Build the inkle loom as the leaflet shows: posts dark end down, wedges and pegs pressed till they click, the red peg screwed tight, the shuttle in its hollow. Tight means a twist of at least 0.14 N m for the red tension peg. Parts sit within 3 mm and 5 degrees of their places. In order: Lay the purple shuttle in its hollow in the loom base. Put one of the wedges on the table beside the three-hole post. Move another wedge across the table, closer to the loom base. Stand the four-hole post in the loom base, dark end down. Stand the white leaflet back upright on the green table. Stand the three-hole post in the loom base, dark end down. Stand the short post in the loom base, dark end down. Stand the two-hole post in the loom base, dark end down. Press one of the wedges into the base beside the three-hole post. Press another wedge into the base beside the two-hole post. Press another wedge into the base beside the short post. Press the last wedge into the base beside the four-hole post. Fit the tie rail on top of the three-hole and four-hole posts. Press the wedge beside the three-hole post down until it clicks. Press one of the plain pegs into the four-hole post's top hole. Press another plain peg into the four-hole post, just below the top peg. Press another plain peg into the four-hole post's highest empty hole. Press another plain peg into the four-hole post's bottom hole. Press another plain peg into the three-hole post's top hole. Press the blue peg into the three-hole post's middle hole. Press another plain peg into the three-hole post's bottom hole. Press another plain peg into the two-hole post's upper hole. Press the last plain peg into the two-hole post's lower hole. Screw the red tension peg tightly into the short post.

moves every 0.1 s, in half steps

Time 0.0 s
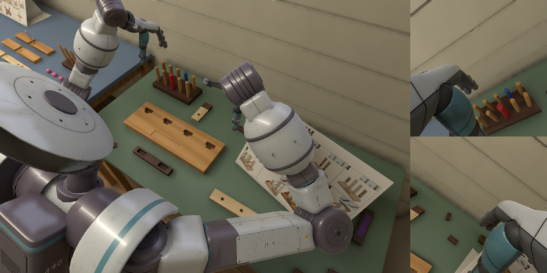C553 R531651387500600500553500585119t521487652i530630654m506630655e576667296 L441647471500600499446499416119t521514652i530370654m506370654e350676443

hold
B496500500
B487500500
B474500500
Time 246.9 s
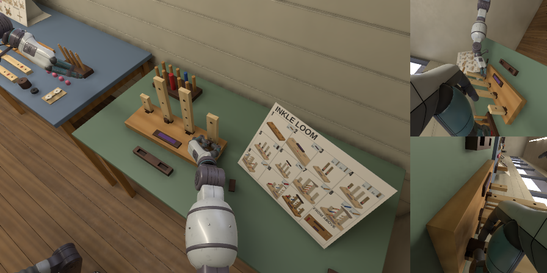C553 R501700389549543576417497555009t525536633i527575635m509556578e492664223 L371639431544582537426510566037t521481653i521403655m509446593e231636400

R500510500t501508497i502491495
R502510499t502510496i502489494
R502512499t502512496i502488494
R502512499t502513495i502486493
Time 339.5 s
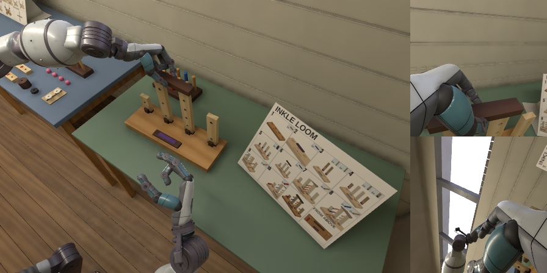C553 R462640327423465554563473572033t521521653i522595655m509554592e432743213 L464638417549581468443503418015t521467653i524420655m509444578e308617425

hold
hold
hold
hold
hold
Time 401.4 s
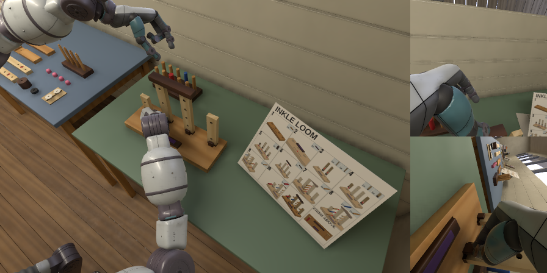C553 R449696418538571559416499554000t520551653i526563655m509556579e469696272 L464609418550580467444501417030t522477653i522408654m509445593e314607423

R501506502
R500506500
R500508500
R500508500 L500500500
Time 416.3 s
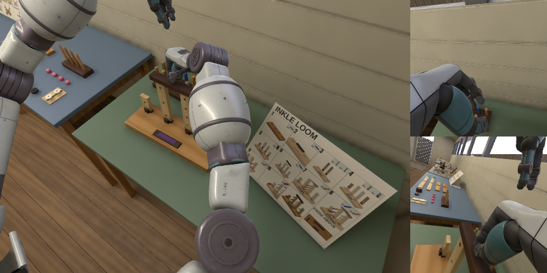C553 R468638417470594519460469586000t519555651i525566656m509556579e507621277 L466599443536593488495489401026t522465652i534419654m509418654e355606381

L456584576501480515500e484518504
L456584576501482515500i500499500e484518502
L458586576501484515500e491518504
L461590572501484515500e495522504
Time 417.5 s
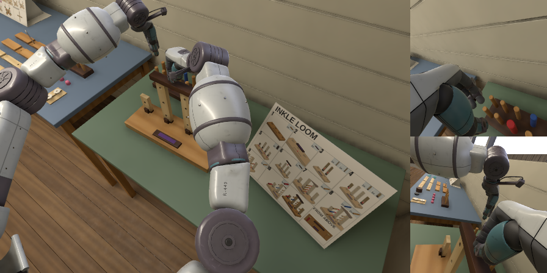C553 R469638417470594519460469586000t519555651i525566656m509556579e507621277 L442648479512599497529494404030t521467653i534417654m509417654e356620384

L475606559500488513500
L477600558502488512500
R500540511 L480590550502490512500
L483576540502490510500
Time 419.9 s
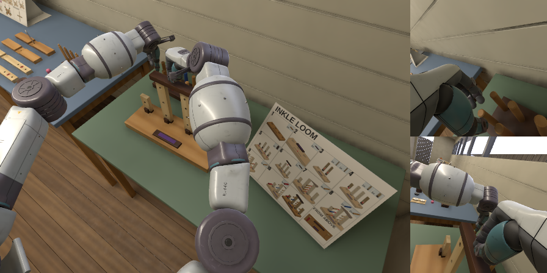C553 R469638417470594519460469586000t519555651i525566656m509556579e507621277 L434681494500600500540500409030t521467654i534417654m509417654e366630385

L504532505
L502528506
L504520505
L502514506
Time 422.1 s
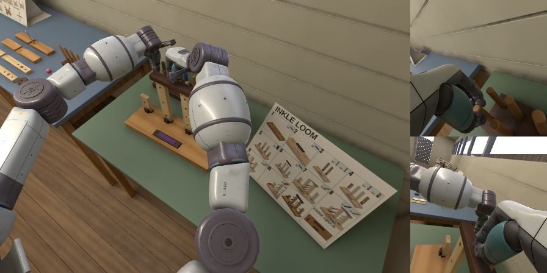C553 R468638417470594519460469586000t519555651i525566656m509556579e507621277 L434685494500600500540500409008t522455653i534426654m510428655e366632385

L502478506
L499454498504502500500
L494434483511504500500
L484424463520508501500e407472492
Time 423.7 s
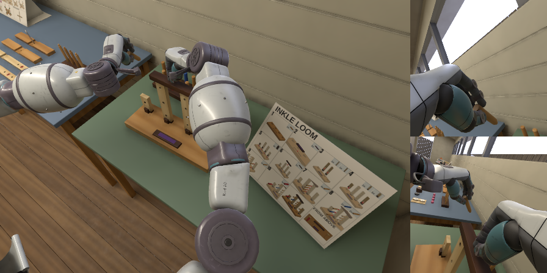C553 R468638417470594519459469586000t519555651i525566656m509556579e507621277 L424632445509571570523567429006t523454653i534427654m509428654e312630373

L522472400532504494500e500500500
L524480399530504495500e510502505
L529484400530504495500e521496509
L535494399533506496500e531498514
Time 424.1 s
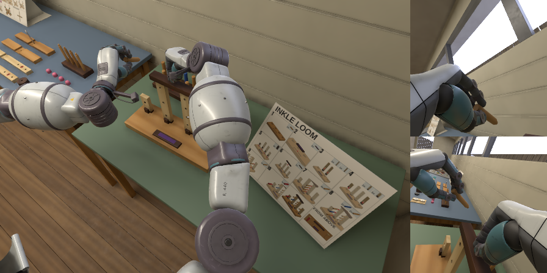C553 R468638417470594519459469586000t519556651i525566656m509556579e507621277 L429625424514553584524580445006t523454653i534427654m509428654e313629373

L541506399533510496500e538500516
L545522404532514499500e540506515
L547538414533516503500e540512517
L550556423532520505500e536516516
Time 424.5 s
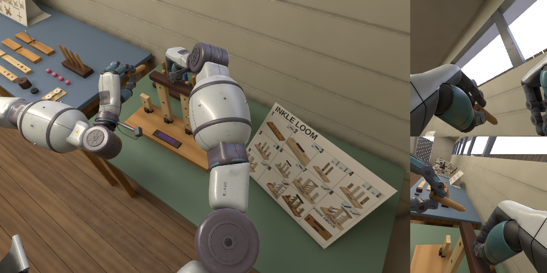C553 R468638417470594519459469586000t519556651i525566656m509556579e507621277 L437626403523532592521591464006t523454653i534427654m509428654e320630376

L553570435531524508500
L554578445527526509500
L553586454526528512500
L554590461526528512500e524528508
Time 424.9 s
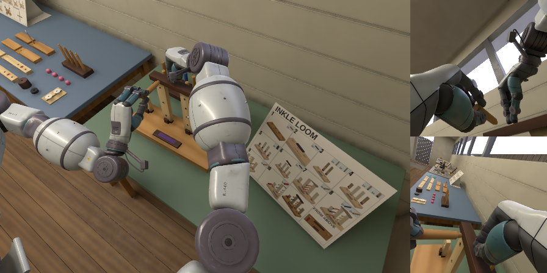C553 R468638417470594519460469586000t519556651i525567656m509556579e507621277 L447638389537515592511597480006t523454653i534427654m509428654e325636379

L552592463524528512500e524524508
L551586472521526511500
L551576481519524510500e519530506
L543556501514518508500t499484495e511528502
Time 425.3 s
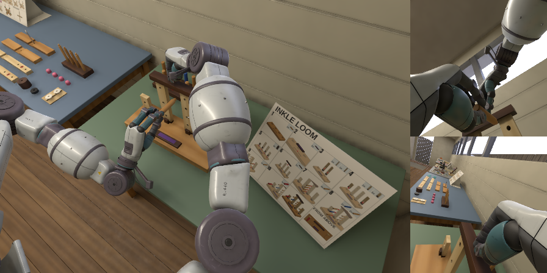C553 R468638417470594519460469586000t519556651i525567656m509556579e507621277 L457653382552504585502600495006t523454653i534427654m509428654e331641380

L533532520e504520500
L522516526e503506501
L511510519t498486495i498506498
Lt498490496i498505499m499507497
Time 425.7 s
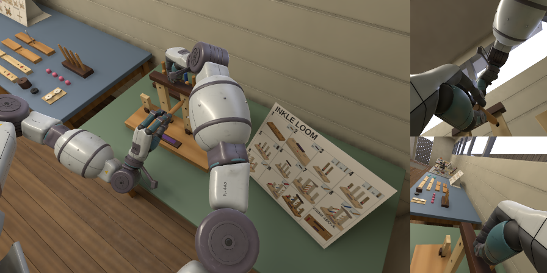C553 R468638417470594519460469586000t519556651i525567656m509556579e507621277 L462656384555502583500600498006t523454653i534427654m509428654e332643381

hold
hold
hold
hold
L503504507
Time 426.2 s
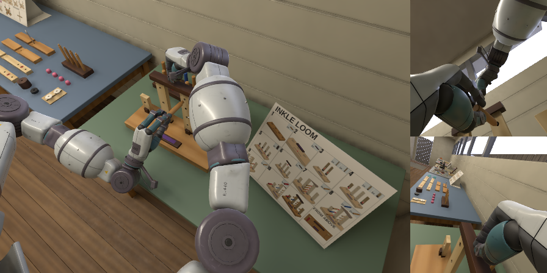C553 R468638417470594519460469586000t519556651i525567656m509556579e507621277 L462656384555502583500600498007t522455653i533427654m508429654e332643381

hold
L503504507
hold
hold
L504506509503500501500
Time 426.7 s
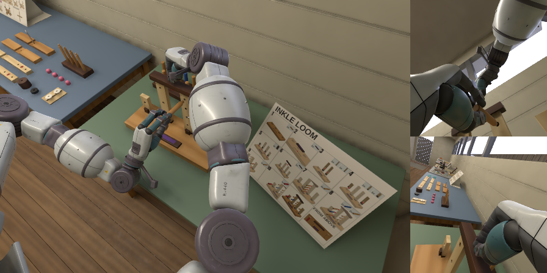C553 R468638417470594519460469586000t519556651i525567656m509556579e507621277 L462656384555502583500600498007t522455653i533427654m508429654e332643381

L506510511506502500500
L509512512
L509510512
L507504512
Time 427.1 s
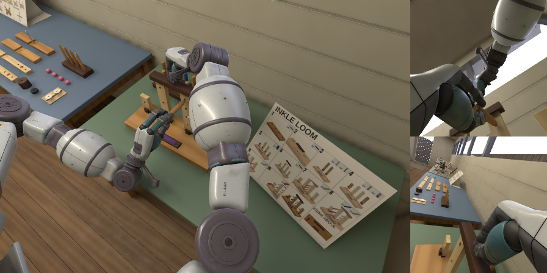C553 R468638417470594519460469586000t519556651i525567656m509556579e507621277 L463656385556499583500600501007t522455653i533427654m508429654e332643381

L505504513500500500500
hold
L504506511
L506506511
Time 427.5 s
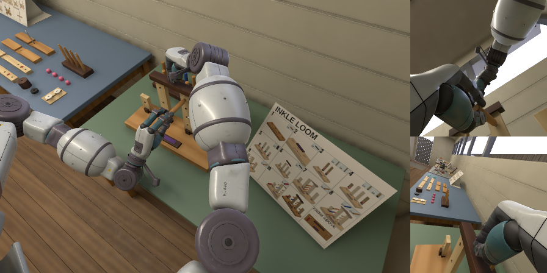C553 R468638417470594519460469586000t519556651i525567656m509556579e507621277 L463656386556499583500600501007t522455653i533427654m508429654e332643381

L507506512
L506506511
L504506511
L504506511
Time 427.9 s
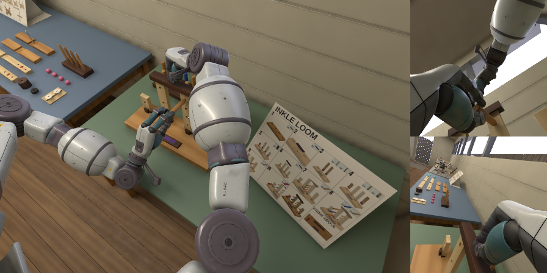C553 R468638417470594519460469586000t519556651i525567656m509556579e507621277 L464656387556499583500600501007t522455653i533427654m508429654e333643381

Lt498489497
Lt498488496i499506498
Lt498486496i499507498m500508497
Lt498484495i499508497m500508496
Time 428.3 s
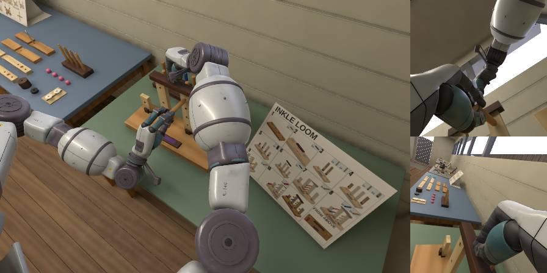C553 R468638417470594519460469586000t519556651i525567656m509556579e507621277 L464656387556499583500600501006t522455653i533427654m508429654e333643381

hold
hold
L506506511
L507506512
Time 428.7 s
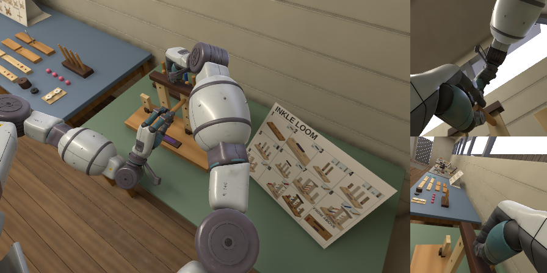C553 R468638417471594519460469586000t519556651i525567656m509556579e507621277 L464656387556499583500600501006t521454653i534428654m508429654e333643381

L507506514
L507506514
L507506514
L507506514
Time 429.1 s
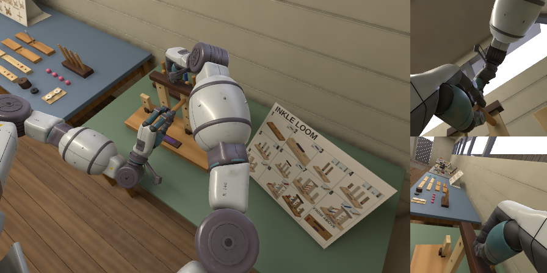C553 R468638417471594519460469586000t519556651i525567656m509556579e507621277 L465656388556499583500600501006t521454653i534428654m508428654e333643381

L508506516
L508506516
L509508518
R500540511 L510508520
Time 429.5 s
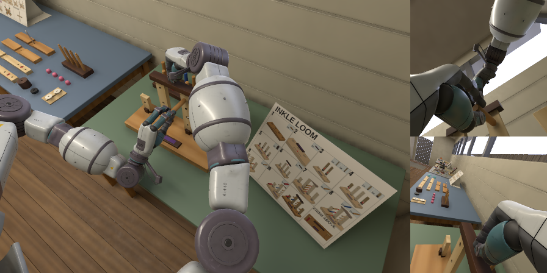C553 R468638417471594520459469586000t519556651i525567656m509556579e507621277 L465656388556499583500600501006t521454653i534428654m508429654e333644381

R500542511 L510508520
R500542511497500499500 L511506519
L512506521
L513506523
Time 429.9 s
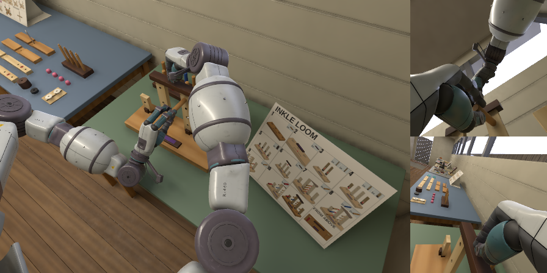C553 R469638417471594520460469586000t518557651i525567656m509556579e507621277 L466656389556499583500600501006t521454653i534428654m508429654e334644381

hold
L509508518
L509508518t500484495
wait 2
L507506512t500492498i499503499m500504499
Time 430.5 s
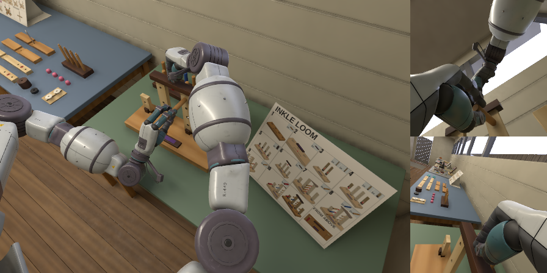C553 R469638417471594520460469586000t518557650i525567656m509556579e507621277 L466656390556499583500600501006t521455653i534428654m508429654e334644381

L504508509t500499500i500501500m500501500e503494501
Lt500501500i500499500m500499500
L506506511i500499500
Lt500500499i500499500m500498500
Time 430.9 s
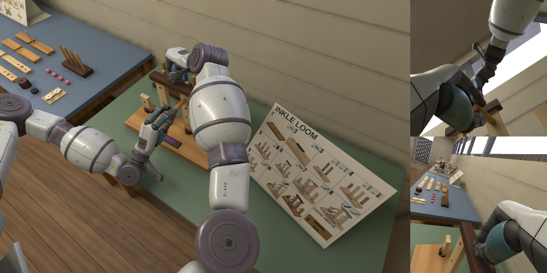C553 R469638417471594519460470586000t519556651i525567656m509556579e507621277 L466656390556499583500600501010t520457653i534427654m508427654e334643381

Lt500500499i500499500
Lt500504500i500495500m500494500
Lt501510500i500489500m500490500
L503506507t501510500m501490500
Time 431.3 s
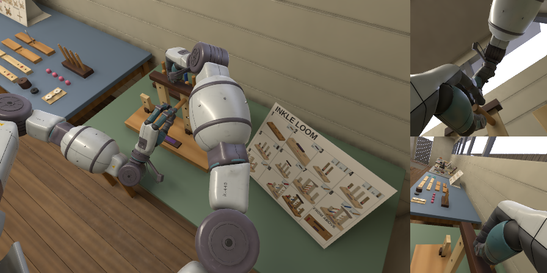C553 R469638417471594519460470586000t519556651i525567656m509556579e507621277 L466656390556499583500600501023t521463653i534419654m508420654e334643381

Lt501506500i500495501m501496501
L500506504
L489506489t500501500m500500501
L474500478498500501500m500499500
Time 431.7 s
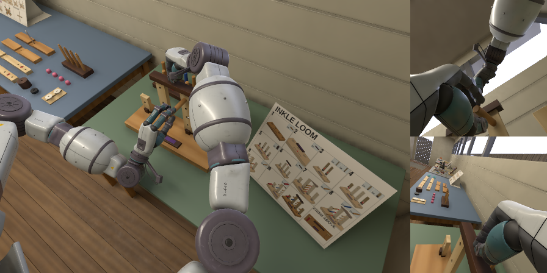C553 R469638417470594519460470586000t519556651i525567656m509556579e507621277 L464656387556499583500600501030t521467653i534417655m509417655e334643381

L456478486491496505500
L444452510485492512500
L439430536478490517500
L441424559475490520500
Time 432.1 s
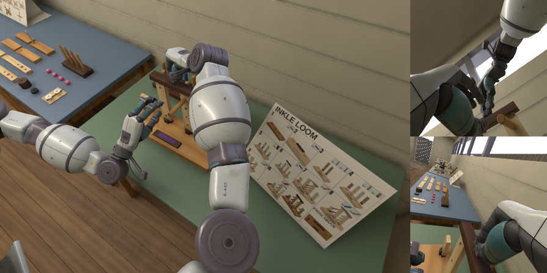C553 R469638417470594519460470586000t519556651i525567656m509556579e507621277 L455648388552510585493599492031t521468653i534417655m509416655e319640376

L445426576472492521500
L448434588470492522500
L451442597467494521500
L456450606465494522500
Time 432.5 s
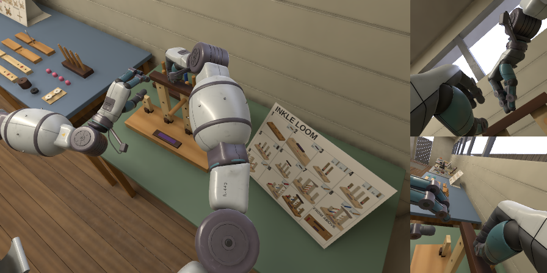C553 R469638417470594519460470586000t519557651i525567656m509556579e507621277 L442633406543537582478593469031t521468653i534417655m509416655e299636366

L464462614463496522500
L471474618463496520500
L481492620462494518500
L490508621463492516500
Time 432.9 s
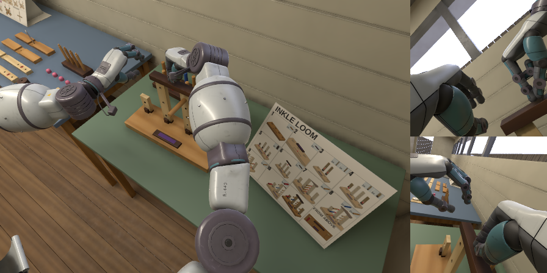C553 R468638417471594519460470586000t519557651i525567656m509556579e507621277 L436629427533562571468578446031t521468653i534417655m509416655e295635363

L503528621463490514500
Re503516501 L509542621462488512500e551476532
L518556617462488512500e563470536
L522562620462486512500
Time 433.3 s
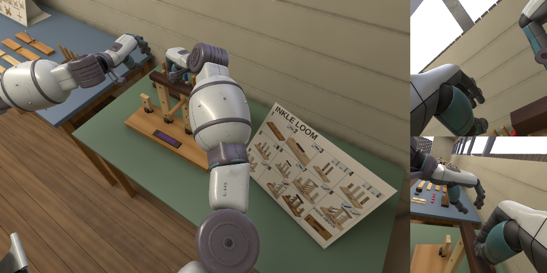C553 R468638417471594519460470586000t519557651i525567656m509556579e507621277 L437637448522581555467559426031t521468653i534417655m509416655e304631369

L527572618462484512500
L528576609465484509500
L530578604467484508500
L530582604467484508500e596476533
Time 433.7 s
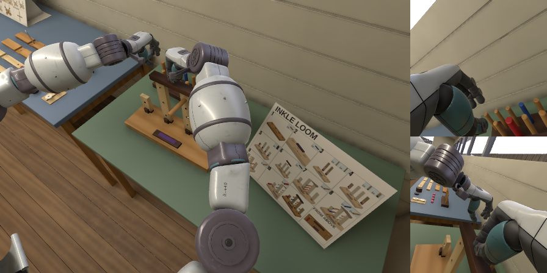C553 R469638417471594519460470586000t519557651i525567656m509556579e507621277 L441649464513592538472540413031t521468653i534417655m509416655e320626376

L532582603469484507500
L532582601469484507500
L533584599469484507500
L529582596471484509500
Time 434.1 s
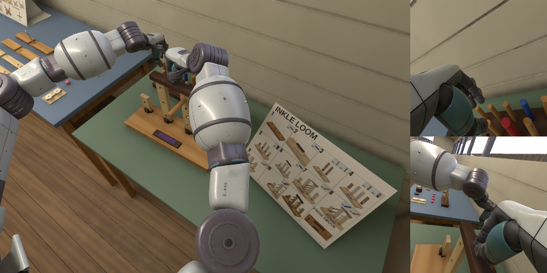C553 R469638417471594519460470586000t519557651i525567656m509556579e507621277 L447666484505599514481515403031t521468653i534417655m509416655e342623383

L528574586475486507500
L522562571481488507500
L516548554487492505500
L510538539491494504500
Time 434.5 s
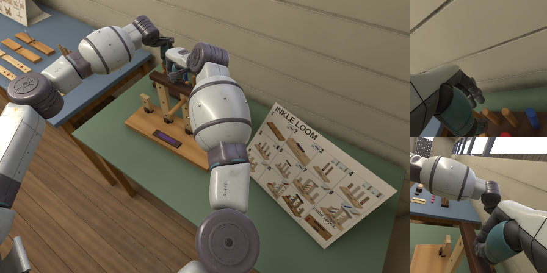C553 R469638417471594519460470586000t519557651i525567656m509556579e507621277 L450675495501600501487501401031t521468653i534417655m509416655e366625385

L507526525
hold
hold
hold
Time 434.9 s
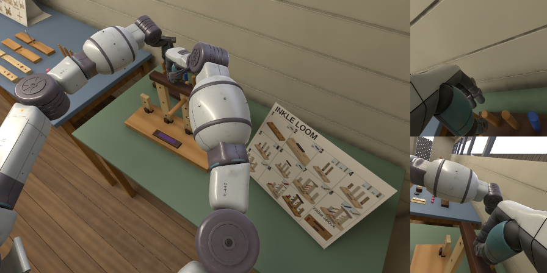C553 R469638417471594519460470586000t519557651i525567656m509556579e507621277 L451677497501600500488500401031t521468653i534417655m509416655e371626385

hold
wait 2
L501512508
hold
hold
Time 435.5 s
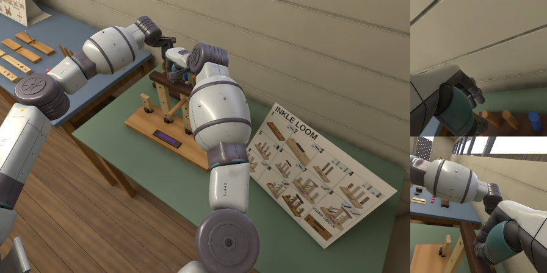C553 R469638417471594519460470586000t519557651i525567656m509556579e507621277 L451677497501600500488500401031t521468653i534417655m509416655e370627385

hold
L505516507e504496500
L507524506e504500500
L508532505e504504500
